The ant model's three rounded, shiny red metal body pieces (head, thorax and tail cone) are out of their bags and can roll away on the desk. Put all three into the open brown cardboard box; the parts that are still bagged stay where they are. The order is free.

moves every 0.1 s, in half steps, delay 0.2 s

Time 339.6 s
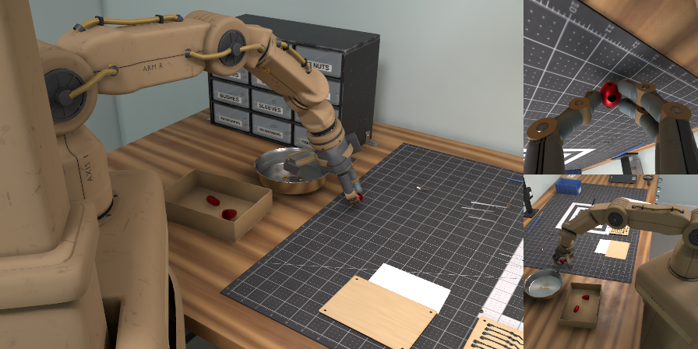C527 R539622468541591512498488599013t500485622i510513623m490513623e483544430

R475474499500506504500
R469474500499508507500
R461474501500510509500
R457476503500512509500
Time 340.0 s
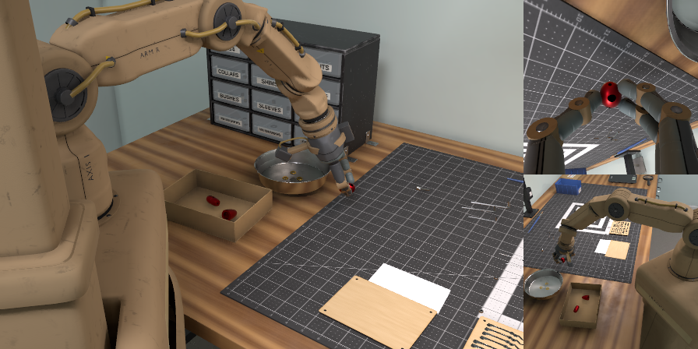C527 R534616468539592511502488599013t500485622i510513623m490513623e482536430

R454480502500512509500
R452484501500512509500
R450486502498512510500
R450488502498512510500
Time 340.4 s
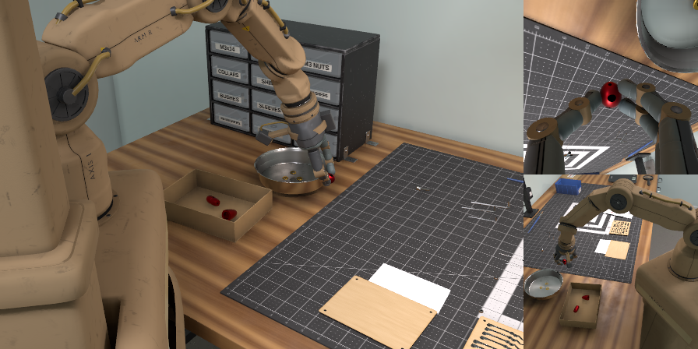C527 R525612468534594508511488599013t500485622i510513623m490513623e479527431

R451490504500510509500
R451490504500510509500
R451492504500512509500
R449494505500512509500
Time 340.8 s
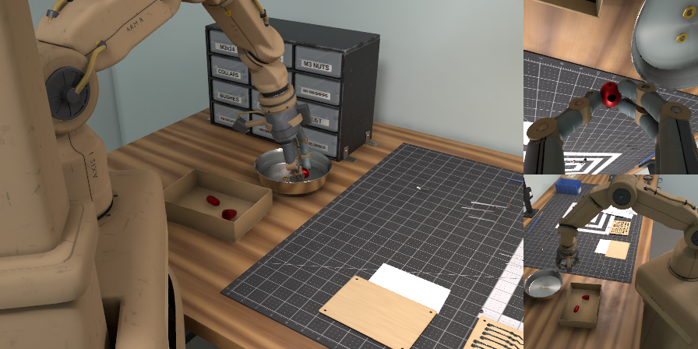C527 R515609469529596505519489598013t500485622i510513623m490513623e474522433

R449498505501512511500
R449498505501510511500
R449500505500510509500
R452504506500512509500
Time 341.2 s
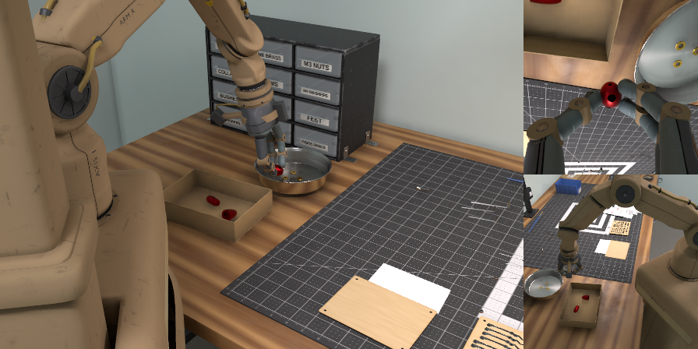C527 R502608470522597503529490595013t500486622i510513623m490513623e470518434

R453506505499512512500
R453504505499510512500
R452506507500510509500
R452508507500512509500
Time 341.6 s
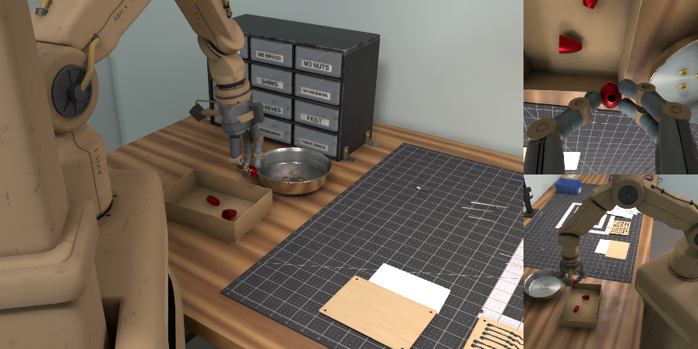C527 R492608470516599501538493592013t500486622i510513623m490513623e466516435

R452510507500512509500
R453512505500512509500
R455516504500510509500
R455520504500508509500
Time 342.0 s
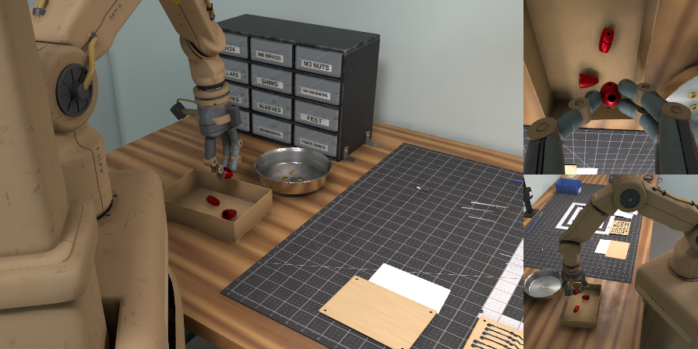C527 R481610472510599500546496589013t500486622i510513623m490513623e462516437

R458524505501506506500
R460526504
R464530504
R470532503
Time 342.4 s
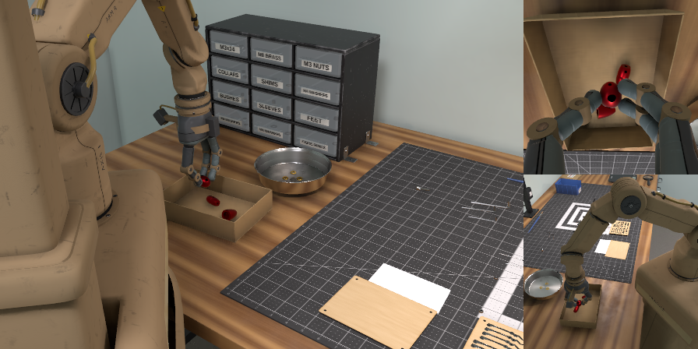C527 R471615472505600499551498586013t500486622i510513623m490513623e458518439

R479530502
R487526502
R494524501
R496522502
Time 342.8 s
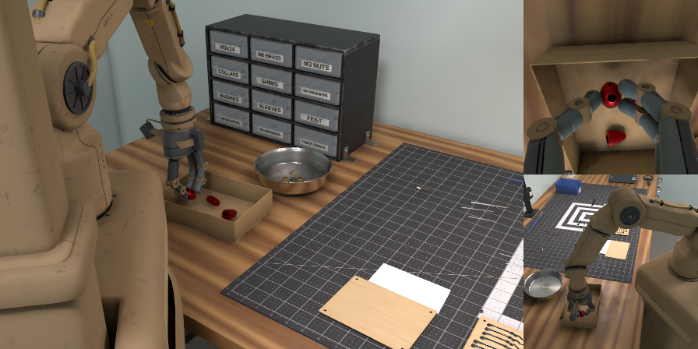C527 R465622473505600499551498586013t500486622i510513623m490513623e455522442

R498516501
R500512500
hold
R501504502
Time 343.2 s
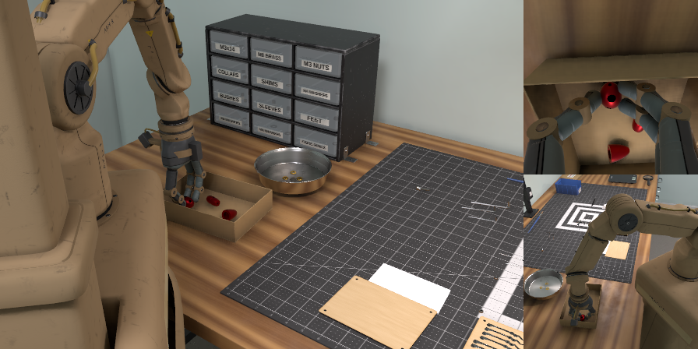C527 R464626473505600499551498586013t500486621i510513623m490513623e454525443

hold
hold
hold
R501500502
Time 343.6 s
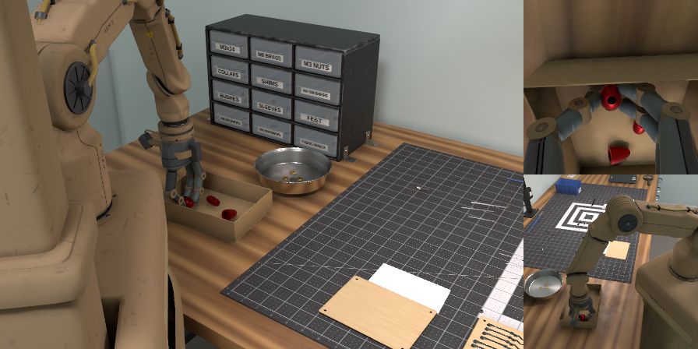C527 R464626473505600500551498586013t500485621i510512623m490513623e454526443

hold
hold
hold
hold
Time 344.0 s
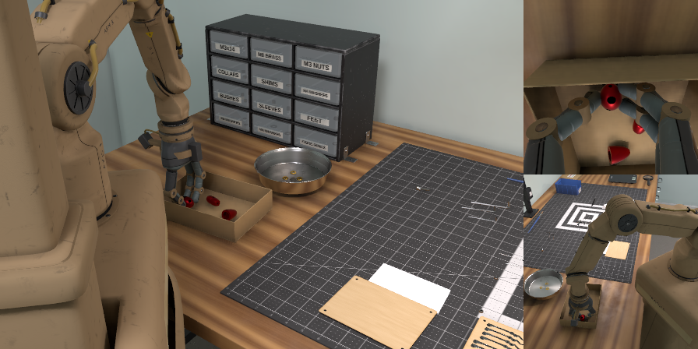C527 R464626473505600499551498586013t500485621i510513623m490513623e454526443

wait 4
Rt500502500i500498500m500498500
Rt500501500i500499500m500499500
Rt500499500i500501500m500501500
Rt500498500i500502500m500502500
Rt500498500i500503500m500503500
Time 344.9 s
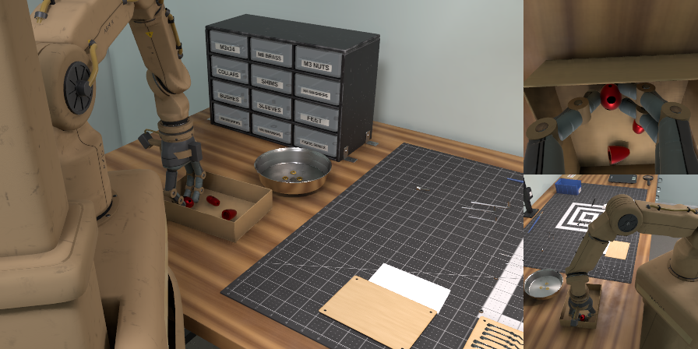C527 R464626473505600500551498586014t500485622i510513624m490513623e454526443

Rt500497500i500503500m500503500
hold
Rt500499500i500503500m500503500
hold
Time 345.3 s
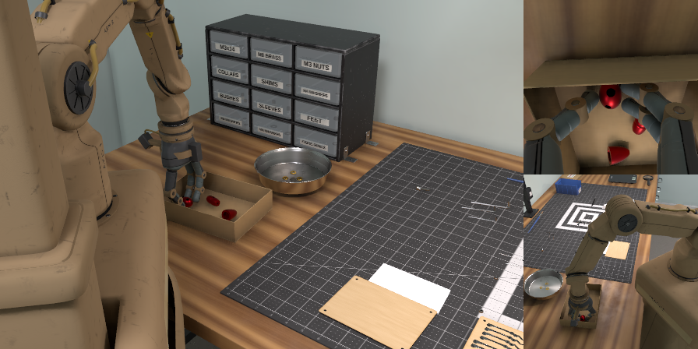C527 R464626473505600500551498586020t500482622i510516624m490516623e454526443

Rt500499500
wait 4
R502500499
hold
hold
R502496499
R503492501
R501486502
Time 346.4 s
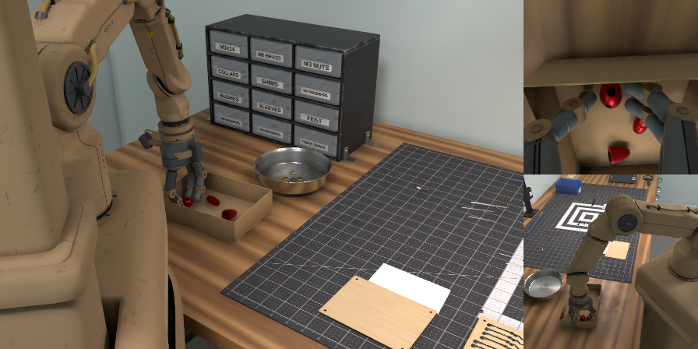C527 R464626473505600500551498586024t500480622i510518624m490519623e454526443

R500480500
R501472497
R504466498
R505462497
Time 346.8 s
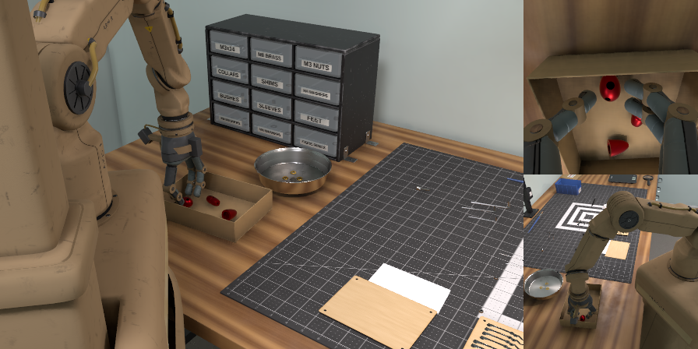C527 R464623473505600500551498586024t500480622i510518624m490519623e454523442

R505462497t500497500i500503499m500503500
R506464499t500492500i500509499m500508500
R508464498t500487500i500514500m500514500
R510464497t500483500i500518500m500517500
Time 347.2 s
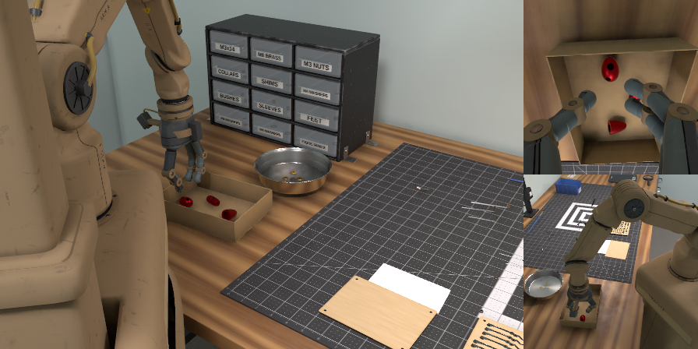C527 R465615472505600500551498586025t500480622i510519624m490519623e454517440

R512464497t500484500i500517500m500517500
R512464497
R513466496t500494500
R515466495
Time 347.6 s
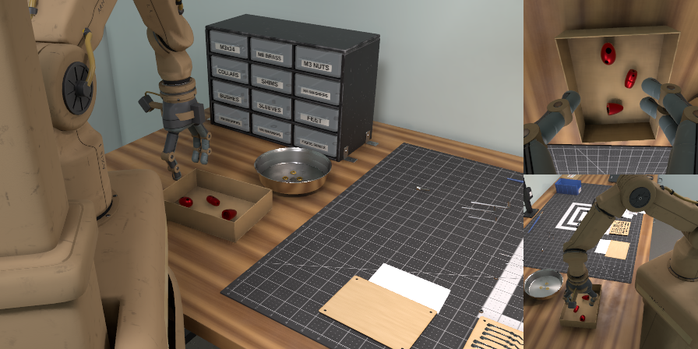C527 R467607472505600500551498586057t500464622i510535623m490535624e454512436

R516466497
R516466497
R517468494
R519470493
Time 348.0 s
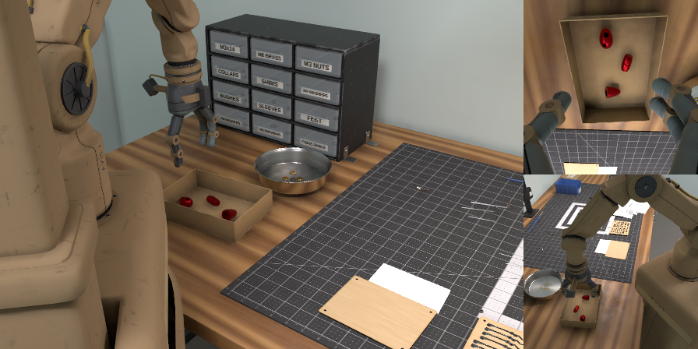C527 R470599471505600500551498586069t500458622i510541623m490541623e455507433

R520472495
R518476496
R513482496
R509488496
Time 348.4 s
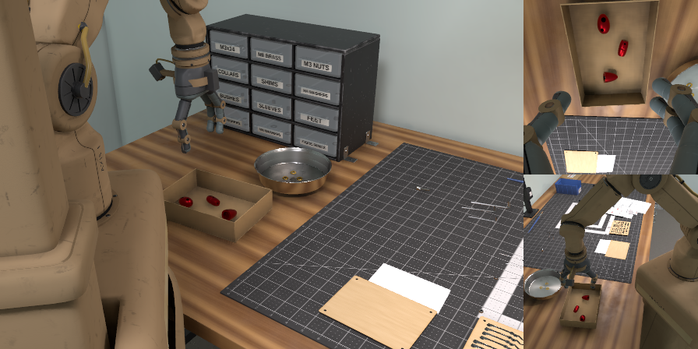C527 R473593469505600500551498586069t500458622i510541623m490541623e456504429

R507492497
hold
R503498501
hold
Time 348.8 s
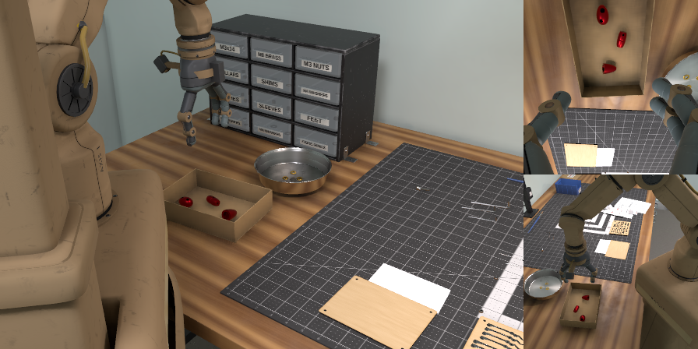C527 R476589468505600500551498586069t500458622i510541623m490541623e457502428

hold
hold
hold
hold
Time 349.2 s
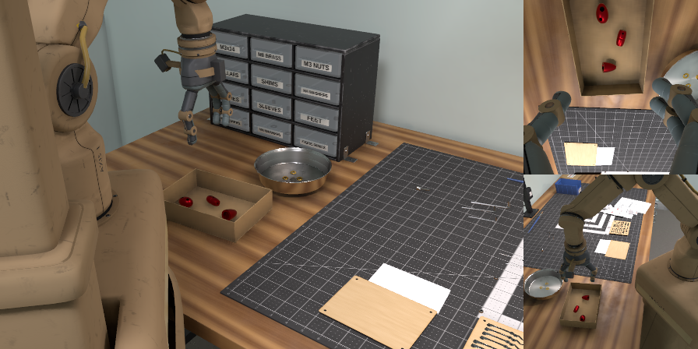C527 R476589468505600500551498586069t500458622i510541623m490541623e457502427

hold
hold
hold
hold
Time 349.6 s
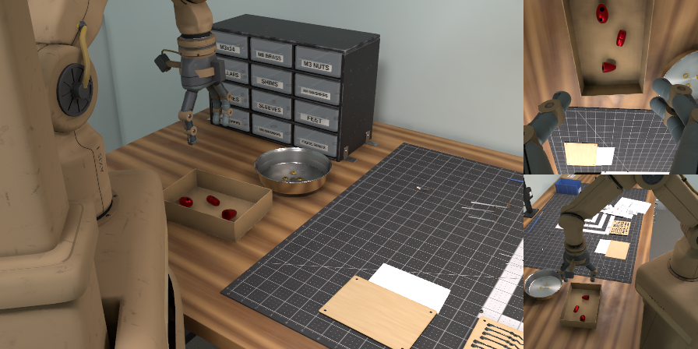C527 R476589468505600500551498586069t500458622i510541623m490541623e457502427

done
